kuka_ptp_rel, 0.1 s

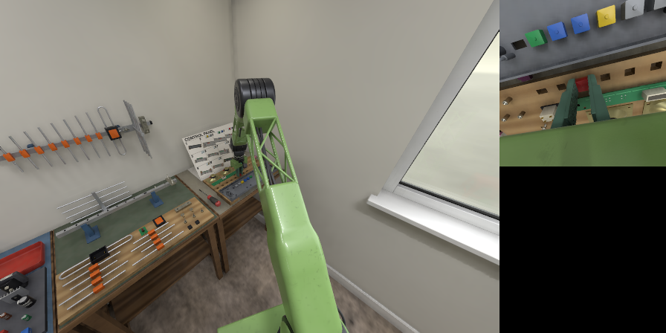R joints 1 48 94 0 39 149, 925 -20 0, 0 0 -100, -49 87 0, 19. Torso joints 555. Base. Camera 25 170 701, 79 -23 -56, -28 -96 0

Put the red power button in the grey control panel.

PTP_REL {A1 0.00, A2 -0.16, A3 -0.04, A4 0.00, A5 0.20, A6 0.01}
GRIP(11.1)
